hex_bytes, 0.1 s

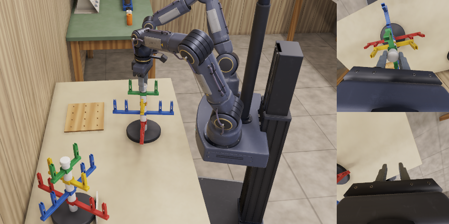R -71 919 1690, 0 100 0, 28 0 96, 33. L -81 818 1315, 0 100 0, -30 0 -95, 32. Base. Camera 1071, 2 59 81, 100 -3 0

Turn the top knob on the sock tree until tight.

800800800800800800B3F8008008007FF800549959800800800
